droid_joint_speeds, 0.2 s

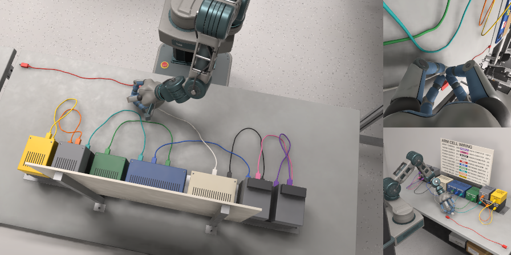R joints -77 88 45 110 48 15 114, 411 -147 30, -9 -71 -69, -76 -40 51, 9, tips 0 -20 155, 9 0 151, 0 8 151, -20 0 156. Torso joints 582. Base. Camera 927 152 1248, -33 -5 -94, -17 98 1

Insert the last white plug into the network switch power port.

[-0.12, 0.13, -0.30, 0.24, -0.08, -0.17, -0.25, 1.00, 0.000, 0.000, 0.000, 0.000, 0.000, 0.000, 0.000, 0.000, 0.000, 0.000, 0.000, 0.000, 0.000, 0.000, 0.000, 0.00]
